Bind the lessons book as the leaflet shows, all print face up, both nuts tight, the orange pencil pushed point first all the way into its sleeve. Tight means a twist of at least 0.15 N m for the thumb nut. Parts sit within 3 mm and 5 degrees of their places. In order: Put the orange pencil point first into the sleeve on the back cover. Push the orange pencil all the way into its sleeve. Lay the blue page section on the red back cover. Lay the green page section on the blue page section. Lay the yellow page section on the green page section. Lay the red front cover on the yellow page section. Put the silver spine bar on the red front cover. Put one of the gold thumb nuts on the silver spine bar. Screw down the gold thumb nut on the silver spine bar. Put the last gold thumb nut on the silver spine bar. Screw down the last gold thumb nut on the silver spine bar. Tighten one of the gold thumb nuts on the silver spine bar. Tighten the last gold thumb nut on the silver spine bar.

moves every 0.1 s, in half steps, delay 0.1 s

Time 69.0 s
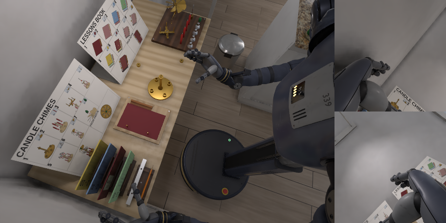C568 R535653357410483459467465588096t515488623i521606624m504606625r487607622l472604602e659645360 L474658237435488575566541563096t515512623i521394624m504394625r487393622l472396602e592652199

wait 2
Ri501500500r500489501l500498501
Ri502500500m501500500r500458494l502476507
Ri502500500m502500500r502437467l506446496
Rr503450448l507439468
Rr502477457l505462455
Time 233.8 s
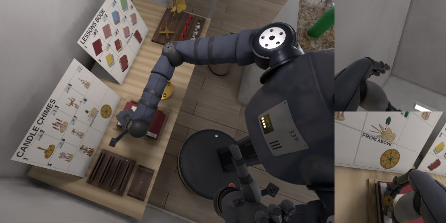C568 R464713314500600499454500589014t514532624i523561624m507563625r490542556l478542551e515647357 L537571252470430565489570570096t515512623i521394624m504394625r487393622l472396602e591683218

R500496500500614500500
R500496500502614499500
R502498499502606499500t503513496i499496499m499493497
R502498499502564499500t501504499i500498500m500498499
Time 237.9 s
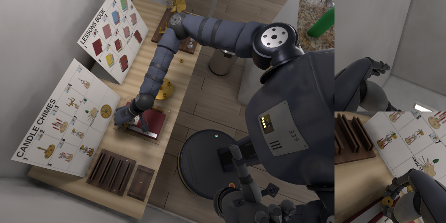C568 R464713314500600500400500496013t515531624i524558625m507561625r490541557l478541551e519634384 L537571252470430565489570570096t515512623i521394624m504394625r487393622l472396602e591683218

R500500500500612500500
R502500499500614500500e478544412
R502500499500612500500
R502500499502612499500
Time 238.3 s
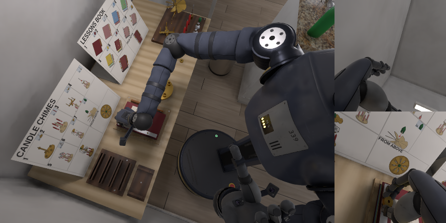C568 R463713314499600499430500571013t514530623i524557625m507561624r490542556l478542551e516643367 L537571252470430565489570570096t515512623i521394624m504394625r487393622l472396602e591683218

R500500497502612499500e487530403
R500498497502612499500
R500498497500612500500
R500500497500612500500t504517495r500501499
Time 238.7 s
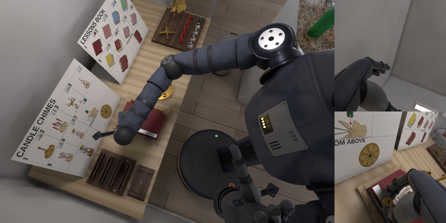C568 R463713315499600500506500600013t513531623i524557625m507561625r490542556l478542551e514649347 L537571252470430565489570570096t515512623i521394624m504394625r487393622l472396602e590684219

R503500498500604500500t503513497i499494498m499493498r500501500e489488424
R502500496499564498500t501504499i499498499m500497499
R500500497499514498500t499499500i500501500m500501500r500499500
R500500497498456501500t499498500i500501500m500502500
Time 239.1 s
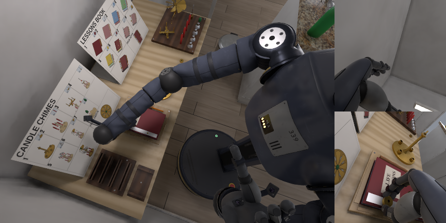C568 R464713314500600500551499586016t514530624i524559625m507562625r490542556l478542551e513647337 L537571252470430565489570570096t515512623i521394624m504394625r487393622l472396602e591683218

R499500498498412501500t499497500i500502500m500503500
R500500500500392500500t500496500i500503500m500504500
R502500499500388500500t500494500i500510499m500506500r500498503l501498502e503490586
R502502499500388500500t501497500i499509499r500499506l500499503
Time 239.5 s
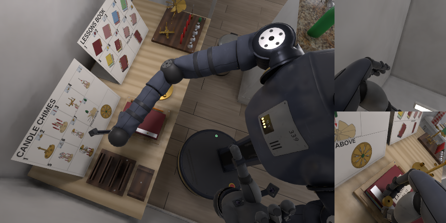C568 R464713314500600500481500598025t514525624i524564625m507567625r490541557l478541551e514648353 L537571252470430565489570570096t515512623i521394624m504394625r487393622l472396602e591683218

R500500500500388500500i499506500l501498506
R500500500500388500500r500500503l500500504e512466592
R500500500500390500500r500500502l500500502
R500500500499390498500t501500501r500500502l500500502e519456588
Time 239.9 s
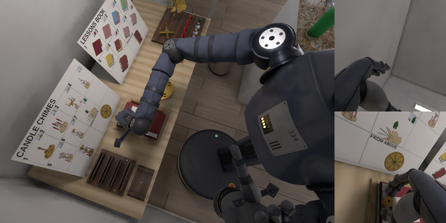C568 R464713314500600501415499552031t514524624i523570625m507570625r490540562l478540557e516641372 L537571252470430565489570570096t515512623i521394624m504394625r487393622l472396602e591683218

R500500500499388498500r500500502
R498500501497388500500r500500502e520450572
R498500501497396500500r500500502l501500501
R497500502498436501500t499499500r500500502
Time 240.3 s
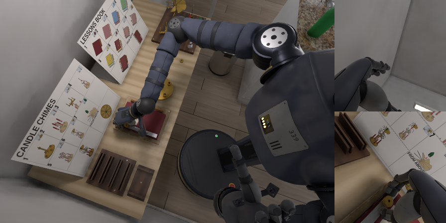C568 R464713314501600501404501474030t516525625i523570625m507570625r490540565l478540558e520631386 L537571252470430565489570570096t515512623i521394624m504394625r487393622l472396602e591683218

R497500502498478501500
Rl500499501
Rt500505500i500496500m500496500
Rt500511500i500488500m500489500
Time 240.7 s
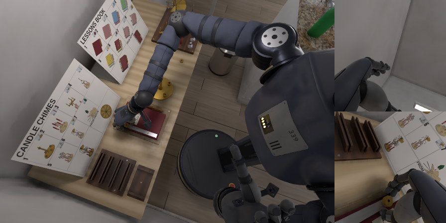C568 R464713314500600500407500464029t515525625i523569625m507569625r490540566l479539560e521630388 L537571252470430565489570570096t515512623i521394624m504394625r487393622l472396602e591683218

Rt500506499i500498500m499498500r500500499
Rt500502500i500498500m500498500r501500500
Rt500503499i500498500m500499500r500501500
Rt500510498i500493499m500494499r500500499l500501499
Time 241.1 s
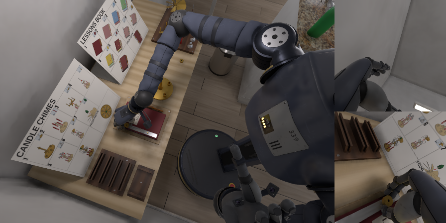C568 R464713314500600500407500464019t515529625i523564626m507564625r491540566l479539560e521630388 L537571252470430565489570570096t515512623i521394624m504394625r487393622l472396602e591683218

R499500498t501517495i499490497m499492497r500500497l501500497
Rt502521493i499490497m499491496r500500497l501500497
Ri499492497r500500497l501501497
Rt502520493r500500497l501500497
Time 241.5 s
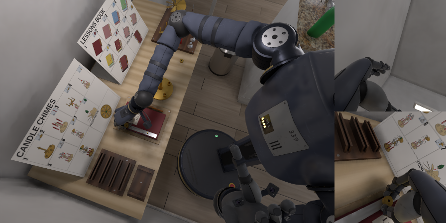C568 R464713314500600500407500464014t515531624i524559625m506561625r490540563l479539556e521630388 L537571252470430565489570570096t515512623i521394624m504394625r487393622l472396602e591683218

Ri498492497l500500498
R497500500500508500500r500500497l500500498
R497500500500546500500l500500498e495518484
R498500501500588500500r500501497l500501498
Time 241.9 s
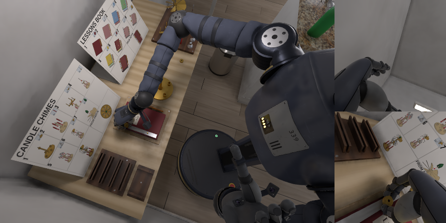C568 R464713314500600500403500477014t513531624i524559625m506561625r491540559l479540554e520632386 L537571252470430565489570570096t515512623i521394624m504394625r487393622l472396602e591683218

R499500498500608500500
R499500498501608502500t509520493m500492497l500501499e479544426
R500500500500486500500t515519494m500491497r499501498l500501499
hold
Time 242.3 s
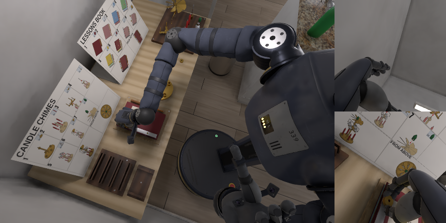C568 R464713314501600500402501522013t512532624i524559625m506561625r490541557l479541552e518637379 L537571251470430565489570571096t515512623i521394624m504394625r487393622l472396602e591683219

hold
Rt503519494i498490497r500502499l500501499
hold
hold
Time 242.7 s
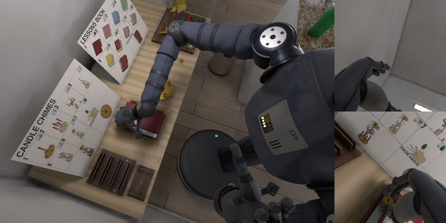C568 R464713314500600500400500510013t516532624i524560625m506560625r490543556l478542551e519636382 L537571252470430565489570570096t515512623i521394624m504394625r487393622l472396602e591683218

R500500497
hold
hold
Rt502518494i498492497m500494497
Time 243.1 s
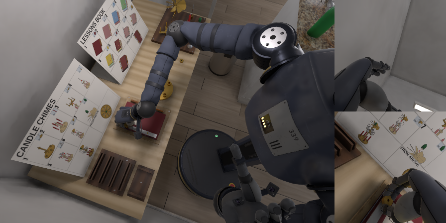C568 R464713314500600500400500510013t516532624i524560625m506560625r490543556l478542551e519636382 L537571252470430565489570570096t515512623i521394624m504394625r487393622l472396602e591683218

R500502497t501508498i499496499m500497499
Rt500499500i500501500m500501500
Rt500498500i500502500m500502500
Rt500497500i500503500m500503500
R500502497500496500500t501497500i500504500m500503500
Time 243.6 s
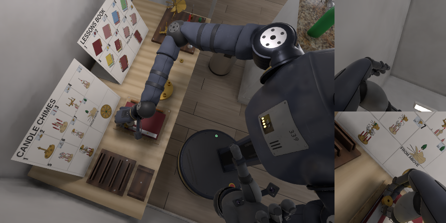C568 R464713314500600499400500510017t515529624i524561625m505562625r490543556l478542551e519636382 L537571252470430565489570570096t515512623i521394624m504394625r487393622l472396602e591683218

R502502499500474500500t501491500i500510500m500509500r500499502l500499501
R503502500500450500500t501489500i500510500m501510500r500498506l501498505
R501502502500440500500t500489500m501507500r500498504l500498504
R500500503500442500500t499504500i500494500m501495500r500498508l501498507
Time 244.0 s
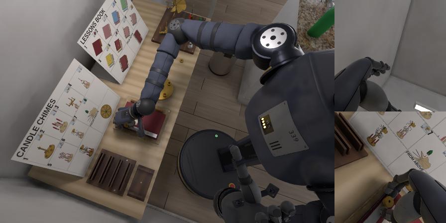C568 R464713314501600500401501485035t516521624i524571625m506571625r490542559l478540554e521633386 L537571252470430565489570570096t515512623i521394624m504394625r487393622l472396602e591683218

R498500504498462501500t499513500i500488500m500489500
R498502504498486501500i500488500m500489500
Rt500510500i500494500m500501500
Rt500503499i499499499m500501500
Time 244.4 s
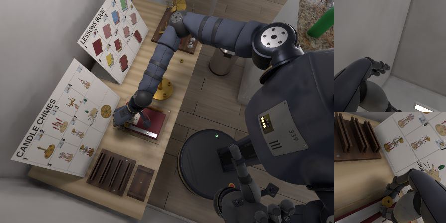C568 R464713314500600500407500463017t515529625i524561626m506562625r490540566l479539559e521631388 L537571252470430565489570570096t515512623i521394624m504394625r487393622l472396602e591683218

Rt501509497i499496498m500497499r500500498l500500498
Rt501516494i498492497m499491497r500500497
Rt501511496i499494498m500494498l501500497
Rt501513496i499493498r500500497
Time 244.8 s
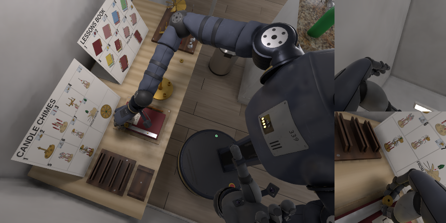C568 R464713314500600499407500464015t515531624i524561625m506560624r490540563l479539557e521631388 L537571252470430565489570570096t515512623i521394624m504394625r487393622l472396602e591683218

R497500500500508500500t502516495i499491497m500495498r500500497l501501497e496500495
R498500501500546500500e493518480
R498500501500588500500t502519494i498490497m499493498r500500497l500500498
R499500498500608500500l500500498e481548437
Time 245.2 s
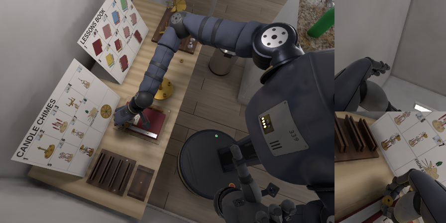C568 R464713315500600499401500485014t513531624i524560625m506560624r490540560l479540554e521635384 L537571252470430565489570570096t515512623i521394624m504394625r487393622l472396602e591683218

R498500497502614499500t507519494i498490497m500494498r500501497l500500498
R500500500500500500500t514519495i497490497m500492498l500501498
Rt518519495m500491497
Rr499501499l500501499
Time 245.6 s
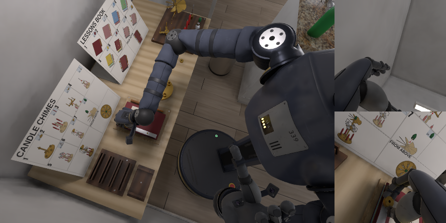C568 R464713315500600499401500517012t509532623i524559625m506559625r491541557l479540552e520638381 L537571251470430565489570571096t515512623i521394624m504394625r487393622l472396602e591683218

hold
hold
R499500498500500500500i497488496m500493497r500502499l500501499
R499500498
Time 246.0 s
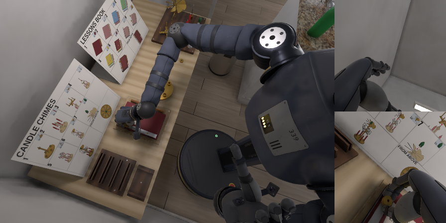C568 R464713315500600499401500515013t512532624i524560626m506559625r490542557l478541551e520638382 L537571252470430565489570570096t515512623i521394624m504394625r487393622l472396602e591683218

hold
hold
hold
R499500498500500500500
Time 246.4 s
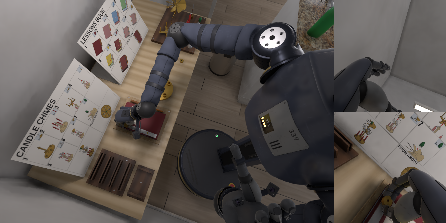C568 R464713315500600498401500514013t513531624i524560626m506559625r490543556l478542550e520638382 L537571252470430565489570570096t515512623i521394624m504394625r487393622l472396602e591683218

Rt510520493i497487495
hold
hold
Rt506513496i498492497m500496498
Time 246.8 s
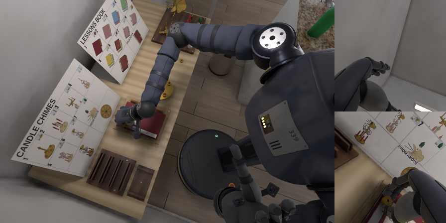C568 R464713315500600498401500514013t515531624i524560626m506558624r490543556l478542550e520638382 L537571252470430565489570570096t515512623i521394624m504394625r487393622l472396602e591683218

R499500498503502500500t501503499i499498499m500499499
R499496498t499499500i500501500m500501500
R498490497500502500500t499498500i500502500m500503500
R498478497t500497500i500503500m500504500
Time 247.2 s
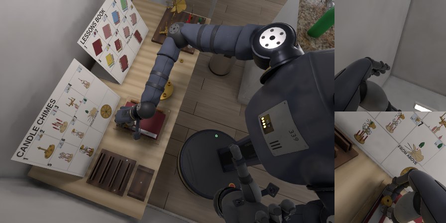C568 R463713315500600499401500515016t514529624i525561626m506560625r490543556l478542550e520638381 L537571252470430565489570570096t515512623i521394624m504394625r487393622l472396602e591683218

R506468501t500496500i500507500m500506500r500499501l500500501
R543472518498502511500t501493500i499509500m500509501r500497503l500498503
R581484537497504520500t501496500r500498506l501497504
R603490547495506521500r500500505l500499504e555498566
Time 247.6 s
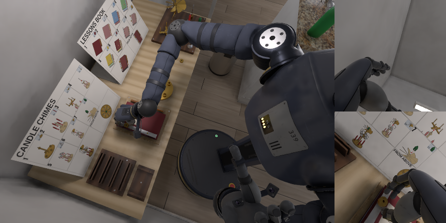C568 R469707317495600498401495516030t514523624i524569626m506568625r490541558l478540552e525637389 L537571252470430565489570570096t515512623i521394624m504394625r487393622l472396602e591683218

R604492548495506521500m501502500r500500503l501500503e556494563
R603496557496504518500r500500502l500500502e563490563
R600498563496504515500r500500502l500500502e569484564
R595498567497504512500r500500502l500500502e567478558
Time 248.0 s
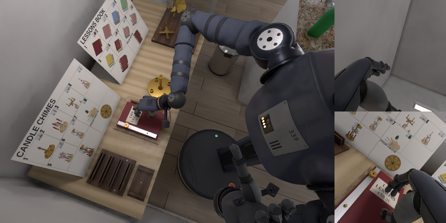C568 R490705328480598495404482520033t515523624i524571626m507571625r490541563l478539556e538634402 L537571252470430565489570570096t515512623i521394624m504394625r487393622l472396602e591683218

R592500566497504510500i500499500r500500502e563472553
R586498568496504508500r500500502l501500502e562464549
R580496573497504507500e560454545
R573498580r500499501e560442543
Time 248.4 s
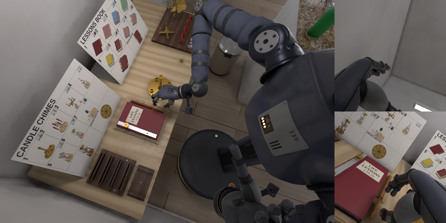C568 R509704342473596493406475524033t515523624i524571626m507571625r490541565l479540559e551627413 L537571252470430565489570570096t515512623i521394624m504394625r487393622l472396602e591683218

R567498585498504501500e558432539
R557498589499504498500e551422532
R548498591501504494500
R542502596501504492500
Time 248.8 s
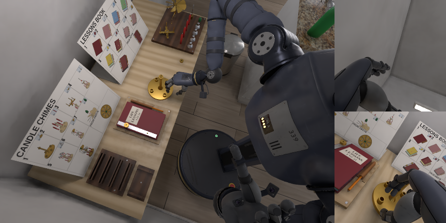C568 R522704361472596493407475526033t515523624i524571626m507571625r490540566l479540559e563611420 L537571252470430565489570570096t515512623i521394624m504394625r487393622l472396602e591683218

R538506601502504489500
R533504607503504488500
R531502608502504486500
R528504603504504485500
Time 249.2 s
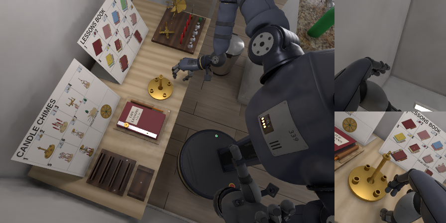C568 R530705383480598496406482529033t515523624i524571626m507571625r490540566l479540559e571594421 L537571252470430565489570570096t515512623i521394624m504394625r487393622l472396602e591683218

R523510600504504485500
R516518600504504485500
R507522599504502485500
R501524586502502486500
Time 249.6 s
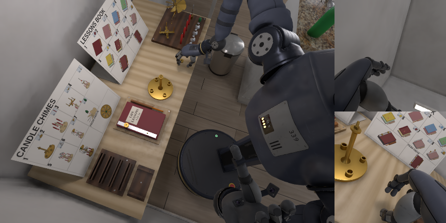C568 R535708405491600498405492531033t515523624i524571626m507571625r490540566l479540559e575586420 L537571252470430565489570570096t515512623i521394624m504394625r487393622l472396602e591683218

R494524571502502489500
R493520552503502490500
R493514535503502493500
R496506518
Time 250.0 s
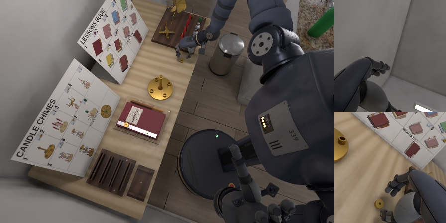C568 R535712419499600500405499532033t515523624i524571626m507571625r490540566l479540559e574588421 L537571252470430565489570570096t515512623i521394624m504394625r487393622l472396602e591683218

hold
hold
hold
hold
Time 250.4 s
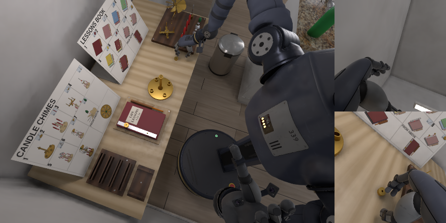C568 R534713421500600500405500532033t515523624i524571626m507571625r490540566l479540559e574588421 L537571252470430565489570570096t515512623i521394624m504394625r487393622l472396602e591683218

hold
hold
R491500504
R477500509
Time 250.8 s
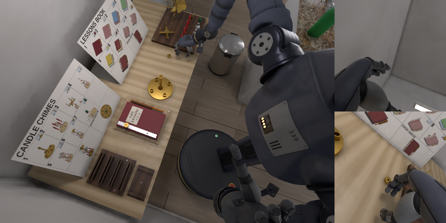C568 R534713421500600500405500532033t515523624i524571626m507571625r490540566l479540559e574588421 L537571252470430565489570570096t515512623i521394624m504394625r487393622l472396602e591683218

R458498513
R446496517
R452496515
R467496512
